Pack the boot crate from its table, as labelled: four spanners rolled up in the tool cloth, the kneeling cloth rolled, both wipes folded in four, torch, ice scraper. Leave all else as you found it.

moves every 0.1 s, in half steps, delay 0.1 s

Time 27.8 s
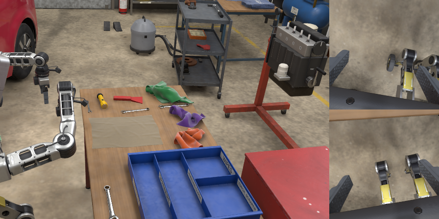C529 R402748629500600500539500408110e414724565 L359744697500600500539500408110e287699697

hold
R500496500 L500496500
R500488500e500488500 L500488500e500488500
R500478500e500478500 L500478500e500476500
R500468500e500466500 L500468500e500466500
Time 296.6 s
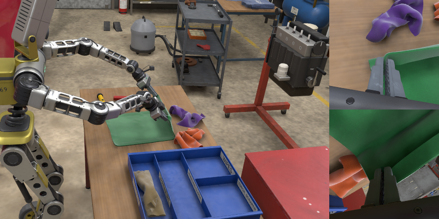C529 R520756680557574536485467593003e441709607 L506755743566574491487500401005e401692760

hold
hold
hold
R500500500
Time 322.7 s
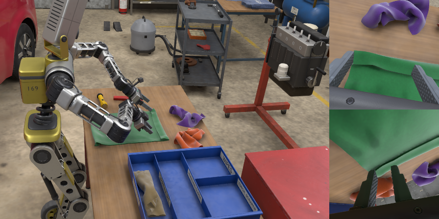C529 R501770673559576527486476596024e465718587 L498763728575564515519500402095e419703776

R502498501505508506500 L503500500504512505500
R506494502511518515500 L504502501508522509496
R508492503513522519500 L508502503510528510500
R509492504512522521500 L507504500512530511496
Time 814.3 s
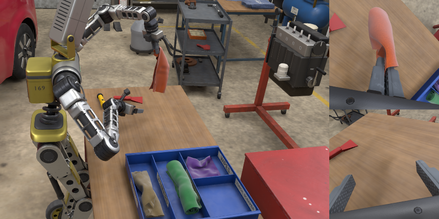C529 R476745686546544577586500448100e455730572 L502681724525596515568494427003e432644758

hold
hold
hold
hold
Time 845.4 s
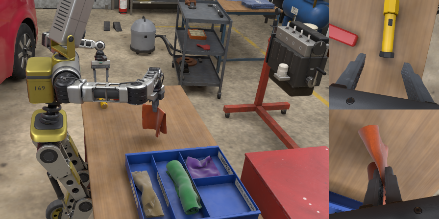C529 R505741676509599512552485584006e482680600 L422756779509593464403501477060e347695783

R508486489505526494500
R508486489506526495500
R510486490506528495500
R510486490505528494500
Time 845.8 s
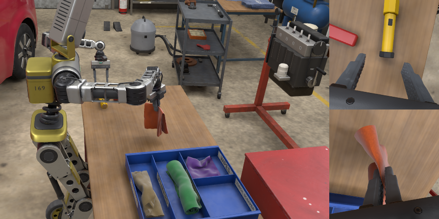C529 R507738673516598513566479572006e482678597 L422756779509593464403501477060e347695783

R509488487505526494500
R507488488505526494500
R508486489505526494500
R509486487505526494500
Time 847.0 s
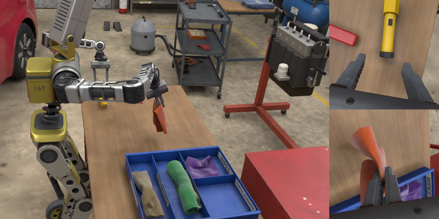C529 R512730665536593508590463521006e479673590 L422756779509593464403501477060e347695783

hold
hold
hold
hold
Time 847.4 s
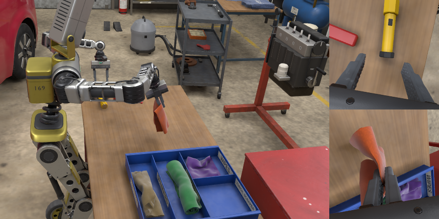C529 R513730665537593508590462520006e479673590 L422756779509593464403501477060e347695783

R516496485501500498497
R534492468501500496500
R542488459502500494500
R541488458502498494500
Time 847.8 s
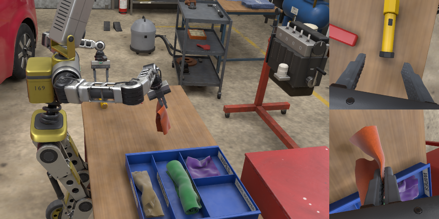C529 R517729661539592508590460520004e478673587 L422756779509593464403501477060e347695783

R540488455502500494500
R540490455502500494500
R541490458502500494500
R541490458500500493500e487498473
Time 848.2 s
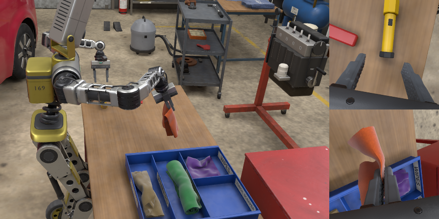C529 R525726651542590510588456520004e476674580 L422756779509593464403501477060e347695783

R540490460500500493500e488496476
R542490459502500494500
R542490459502500494500
R540490460502500494500
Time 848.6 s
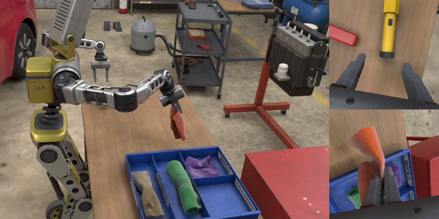C529 R534724643546588511586452520004e473674575 L422756779509593464403501477060e347694783

R542494464502500494500
R548500468502500494500
R551502471502500494500
R551500471502502494500
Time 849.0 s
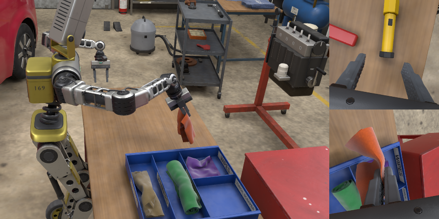C529 R544724635550586512584449520004e472676572 L422756779509593464403501477060e347694783

R549500471500502493500
R547500473500500493500
R550500472502500494500
R551500471502500494500
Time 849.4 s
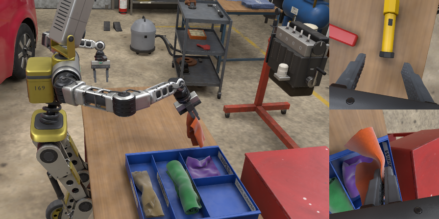C529 R554724629553584512581445519004e472678572 L422756779509593464403501477060e347694783

R551502471502500494500e506504509
R550502472500500493500e508500513
R550502472500500493500
R550502472503500492500
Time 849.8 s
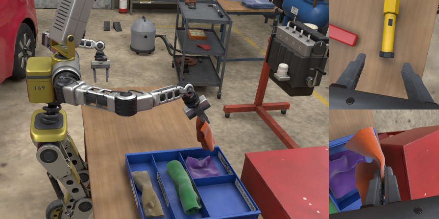C529 R565724622557581513579442519004e474679574 L422756779509593464403501477060e347694783

R549506474502500494500
R549512474502500494500
R547522480502500494500
R545532483
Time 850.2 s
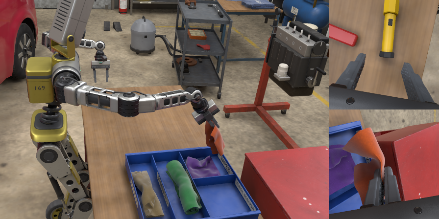C529 R575726616560579514577438518004e476681579 L422756779509593464403501477060e347694783

R542534486501502496500
R538530488501502496500
R523518492501500496500
hold
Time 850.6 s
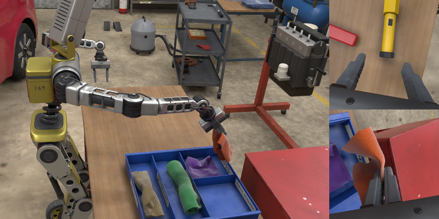C529 R584733614562577514575437517004e479687587 L422756779509593464403501477060e347694783

R501500498
hold
hold
hold
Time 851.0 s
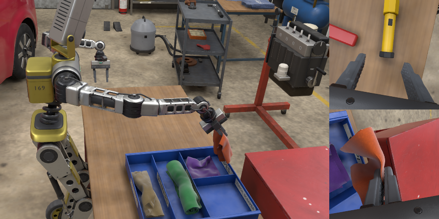C529 R584733613562577515575436517004e480688588 L422756779509593464403501477060e347694783

hold
hold
hold
hold
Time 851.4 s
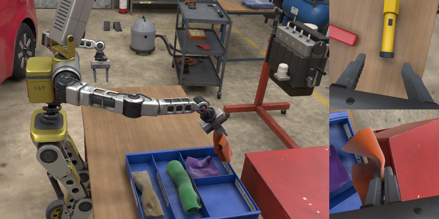C529 R584733613562577515575436517004e480688588 L422756779509593464403501477060e347694783

hold
hold
hold
hold
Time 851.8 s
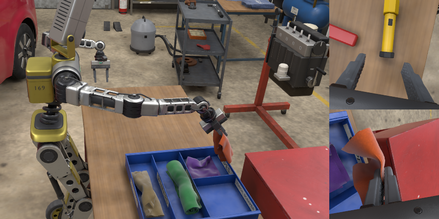C529 R584733613562577515575436517004e480688588 L422756779509593464403501477060e347694783

hold
hold
hold
hold
hold
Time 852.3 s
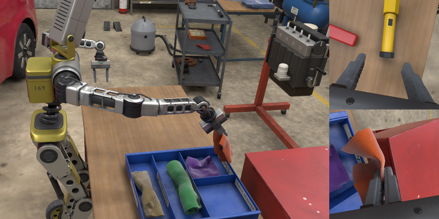C529 R584733613562577515575436517004e480688588 L422756779509593464403501477060e347694783

hold
hold
hold
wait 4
R503514500
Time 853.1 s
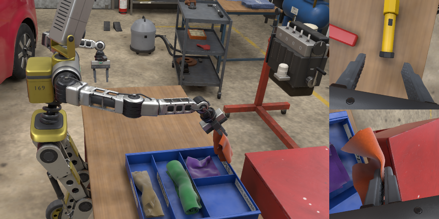C529 R584733613562577515575436517004e480688588 L422756779509593464403501477060e347694783

R507528500500500497500
R508536499
R507534498
R501536498
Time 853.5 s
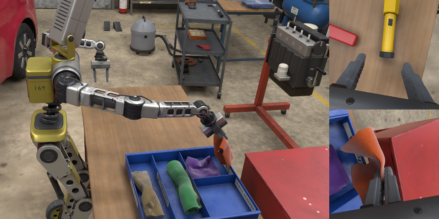C529 R585739613563576514574435517004e480690589 L422756779509593464403501477060e347694783

R497534500
R494534498499500502500
R491532496499502504500
R484532495499500504500
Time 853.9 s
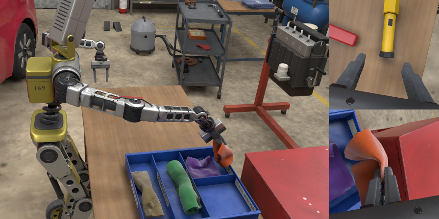C529 R584746613563577514575436518004e480694590 L422756779509593464403501477060e347694783

R478530493498500506500
R476526492500500507500
R475526494498500509500e495496484
R474526495498500509500
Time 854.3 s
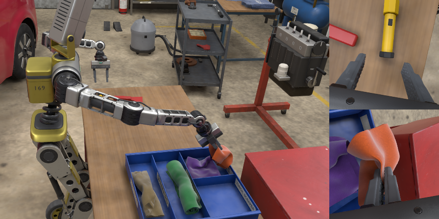C529 R580752612559580513578440518004e479696587 L422756779509593464403501477060e347694783

R475524494498500509500
R473526493497500510500
R474526491497500510500
R473524493497500510500
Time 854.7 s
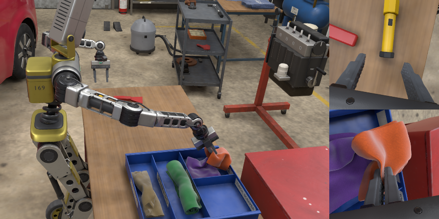C529 R574758610553584512582445519004e478696584 L422756779509593464403501477060e347694783

R474522495497500510500
R484514498
R494506498
hold
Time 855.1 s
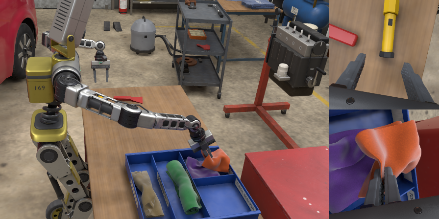C529 R570762610548587511585450519004e477696582 L422756779509593464403501477060e347694783

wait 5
R490506497500500503500
R478512496500500507500
R472514494500500507500
R474512495500500507500
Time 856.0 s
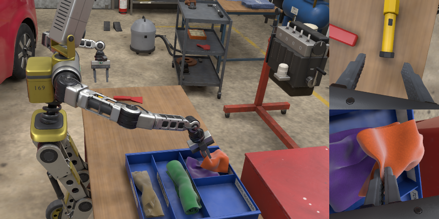C529 R568763609546588511586452519004e476696580 L422756779509593464403501477060e347694783

R476512492498500509500
R476512495497500508500
R476512495498500506500
R476512495498502506500
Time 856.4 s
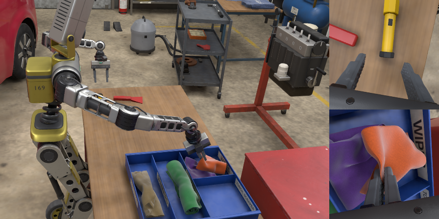C529 R563765608542590510588457520004e475696577 L422756779509593464403501477060e347694783

R485508497
hold
hold
R500500500
hold
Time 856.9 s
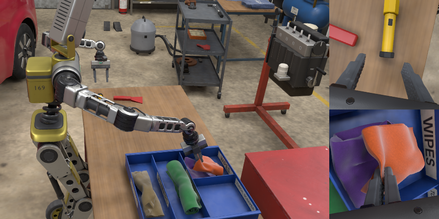C529 R559767607540591509589460520004e474696576 L422756779509593464403501477060e347694783

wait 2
R496506502500498503500
R492514504
R490518507499500504500
R490518507498500506500
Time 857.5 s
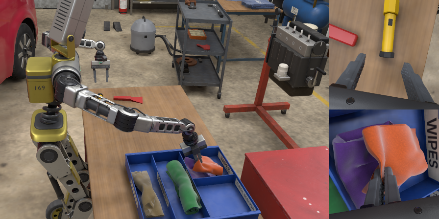C529 R558769608538592509590461520004e474697576 L422756779509593464403501477060e347694783

R490518507500498507500
R490518507500500507500
R491518506498500506500
R491518506498500506500
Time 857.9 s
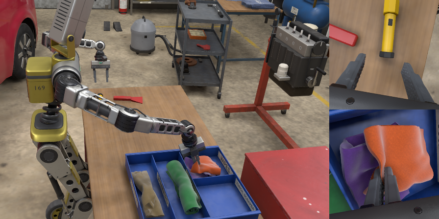C529 R556773610534594509591465521004e474699578 L422756779509593464403501477060e347694783

R495512504499500504500
hold
hold
hold
R500500500500500500514
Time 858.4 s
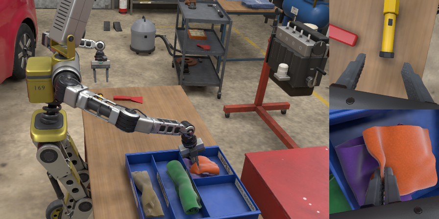C529 R555775610532595508592467521004e475700579 L422756779509593464403501477060e347694783

R500498500500500500511
Re503490502
R500496500499500502507
R502496501
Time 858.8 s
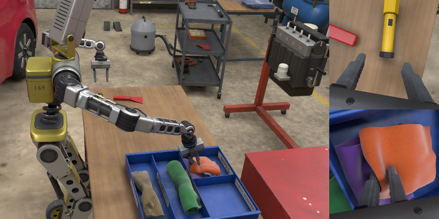C529 R555774610532595508592467521015e475699579 L422756779509593464403501477060e347694783

R500496500498500499511
R497486498
R494476495500500500506
R492472494
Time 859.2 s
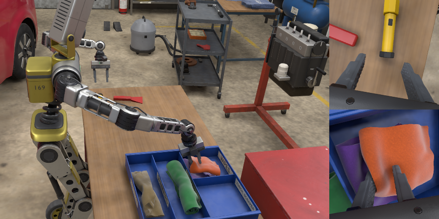C529 R555772610532595507592467521034e475697579 L422756779509593464403501477060e347694783

R493472492500500500513
R499464484501500498500
R506458475501502496513
R508452469502502494500
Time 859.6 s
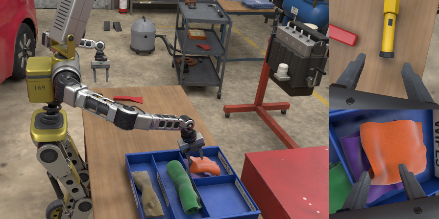C529 R554765607533594508592467521060e474694575 L422756779509593464403501477060e347694783

R510450470502500494510
R512452467502498494500
R517454463502500494510
R518454459501500496500
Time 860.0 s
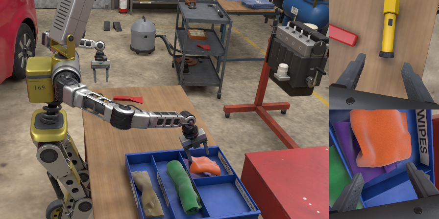C529 R557755600537592509590462521080e471691569 L422756779509593464403501477060e347694783

R517456463501500496500
R511472478
R503490492
hold
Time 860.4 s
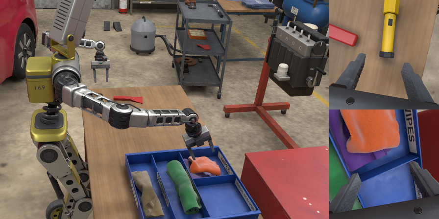C529 R559747594539592509589460520080e469688567 L422756779509593464403501477060e347694783

hold
R502508494510500500500
R505518489520502497504
R506522482524504498500
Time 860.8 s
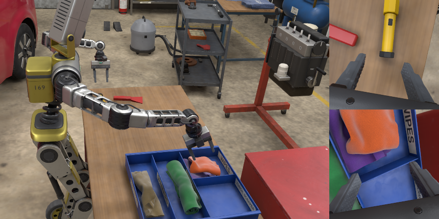C529 R560748593540591513589459518081e469689567 L422756779509593464403501477060e347694783

R505520484524502498500
R505518484524502498500
R505518484524502498500
R505518484524502498500
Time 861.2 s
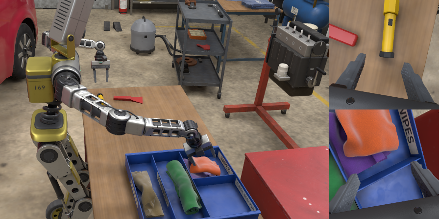C529 R561753590542586528589454509084e467693565 L422756779509593464403501477060e347694783

R502520484523502499500
R503520485523502499500
R505518486523502499500
R502510491514502498500
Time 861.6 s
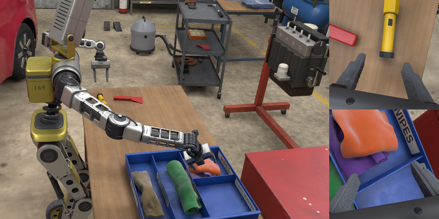C529 R561757586543580542588453499084e467699565 L422756779509593464403501477060e347694783

R500504497
R500500500
hold
hold
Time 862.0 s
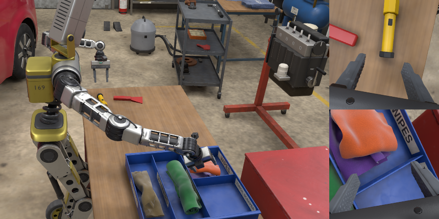C529 R561757586544578545588452497084e466701566 L422756779509593464403501477060e347694783

R497502510490502503495 L527488483501500498503
R493502522482506504500e497476488 L553476465505500496496
R491504526478508503494 L566470457506500495500
R488504523476508502500 L566470457508500493500
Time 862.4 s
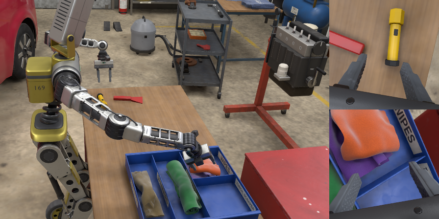C529 R561758589544582537589454498074e466699565 L429753774511594466403503478056e351693785

R489502525476506505496 L565470456508500493500
R489504525476506505493 L565470456506500495496
R491506526476506505495 L565470456506500495500
R492504524476506505493 L565472456508500493500
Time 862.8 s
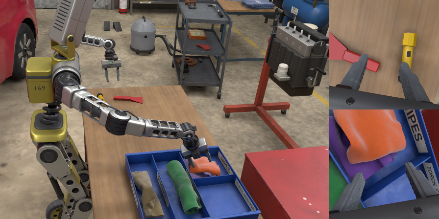C529 R558759594542588520590456502065e467694565 L443746765514595471403508478052e362690790

R492502524478508503500 L565472456508500493500
R488502523478508503500 L565472456505500494497
R489506522485504504500 L564474453504498495500
R490510520494502505495 L565478449504498495500
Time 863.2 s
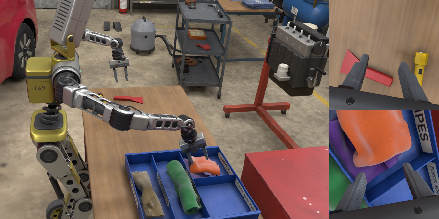C529 R556759599540591503591460504060e470691568 L456740755519595476403514478049e376685793

R491512518499502504500 L569480444e586464498
R490512517501502506500 L573480444502500497500
R489512519501502506500 L573478447504500495500
R490512520501502506495 L572480449502500497496
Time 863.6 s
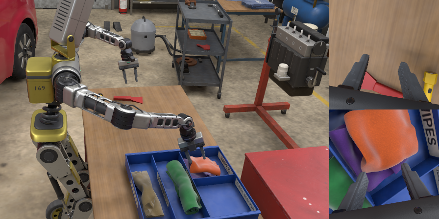C529 R555762603537593502593463503055e472691571 L471736743521595478404516478049e395678792

R490514520499502504500 L573480447502500497500
R491514518499502504500e508498513 L573480444501500496500
R490514520501502506500 L571478443502500494500
R490508517 L563478447e570474459
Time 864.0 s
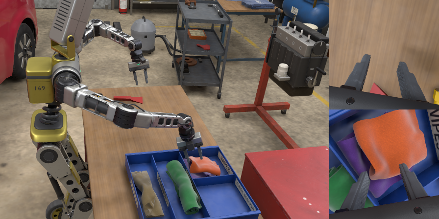C529 R553765607534594501594466502050e473692573 L487732731523595480404519478045e414673786

R493506510500500503500 L539486467
R498502503499500502503 L514494488501500498503
hold
R499498502500500500495
